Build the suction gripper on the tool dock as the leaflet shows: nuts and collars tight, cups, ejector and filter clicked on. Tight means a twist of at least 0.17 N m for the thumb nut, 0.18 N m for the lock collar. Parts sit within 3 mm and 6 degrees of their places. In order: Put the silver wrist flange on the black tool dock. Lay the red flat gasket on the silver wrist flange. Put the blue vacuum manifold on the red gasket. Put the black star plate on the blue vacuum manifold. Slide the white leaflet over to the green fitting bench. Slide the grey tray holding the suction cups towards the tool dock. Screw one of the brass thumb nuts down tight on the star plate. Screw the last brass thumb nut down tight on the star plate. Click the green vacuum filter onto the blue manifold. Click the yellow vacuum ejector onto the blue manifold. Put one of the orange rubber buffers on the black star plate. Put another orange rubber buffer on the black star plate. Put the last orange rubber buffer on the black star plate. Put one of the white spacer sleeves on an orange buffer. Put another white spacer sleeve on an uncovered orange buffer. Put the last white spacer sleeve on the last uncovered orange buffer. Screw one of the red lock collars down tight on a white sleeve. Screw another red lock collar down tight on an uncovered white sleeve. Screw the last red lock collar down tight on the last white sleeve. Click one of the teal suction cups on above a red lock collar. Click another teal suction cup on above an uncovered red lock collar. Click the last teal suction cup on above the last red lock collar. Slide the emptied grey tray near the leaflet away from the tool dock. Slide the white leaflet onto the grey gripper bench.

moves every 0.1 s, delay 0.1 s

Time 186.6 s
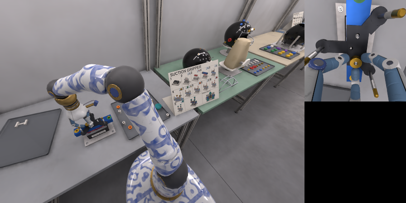C547 R409640337499600500517500401028t500478646i520510647m481511647e482551311 E470547

R501500501500488500500t500503501
R501501500500499500500t500504501i499500500m505498500
R500500500500507500500t500505500m501500500
R500500500500526500500t500506500
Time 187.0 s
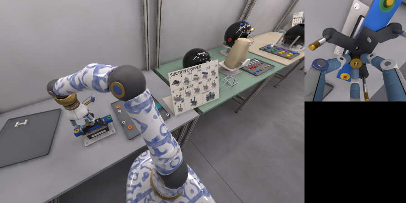C547 R409640337499600500543500410021t500482647i517510647m484509647e483551312 E470547

R500500500500545500500t500502499i498499499m502499499
R501500500500554500500t500504497i491496496m508495496
R500500499500555500500t500508495i485493493m513492493
R500500499500554500500t500511495i483492492m515491492
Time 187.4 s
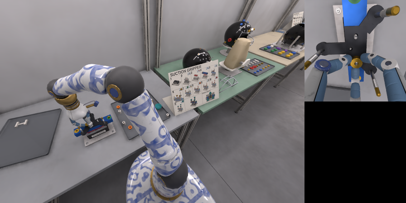C547 R409640337499600500488500401020t500484647i518509647m485509647e482551309 E470547

R500500500500550500500t500508497i488495495m511494495
R500499500500534500500t500503499i496499499m503499499
R499499500500514500500t500499500i501501500m499501500
R499500499500501500500t500499500i502501500m498502500
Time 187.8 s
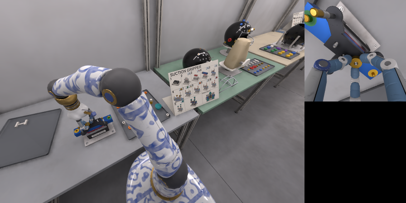C547 R410640337499600501428500431019t500484647i517509647m486508647e480550306 E470547

R500500499500493500500t500498500i502502500m498502500
R500500500500474500500t500498499i502502500m497502500
R500500500500455500500t500497499i502502500m497502500
R500500500500447500500i501500500
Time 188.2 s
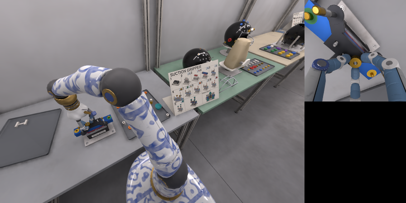C547 R410640337499600501439500421024t500481647i520510647m484510647e481550307 E470547

R500500500500445500500t500498500i499500500m498501500
R500500500500444500500i499500500
R500500501500448500500t500502500i497499500m502498500
R500500501500468500500t500504500i495498500m504497500
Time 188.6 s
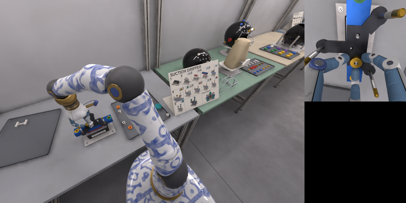C547 R409640337499600500526500404028t500478646i520511647m481511647e483552312 E470547

R500500500500488500500t500504500
R501500499500499500500t500504500i499500500m504498500
R500500500500507501500t500504500i500500499m501500500
R500500500500526501500t500504500
